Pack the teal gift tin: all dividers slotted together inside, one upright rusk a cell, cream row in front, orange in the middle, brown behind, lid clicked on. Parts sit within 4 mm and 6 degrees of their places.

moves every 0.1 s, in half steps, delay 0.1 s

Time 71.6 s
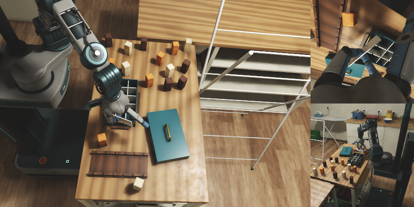C559 R484722364508600497534500594000t500491657i626500636m500508656r374500636e435624414

R502500548500464497500e480500525
R500502547500466497500
R499504546501472498500
R502504528501484498500
R503506510500494500500
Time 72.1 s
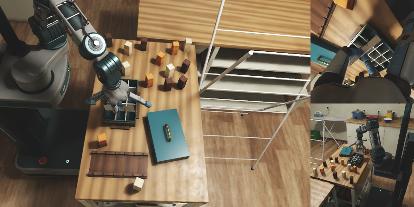C559 R484722377511599500504500600000t500491657i626500636m500508656r374500636e431623420

R500504500
hold
hold
hold
hold
R504500498496500499500
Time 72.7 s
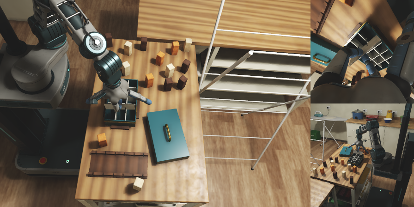C559 R484723378511599500501500600000t500491657i626500636m500508656r374500636e431623420

R505504496494500498500
R504514498494498498500
R500522500
R494516501
R492508501
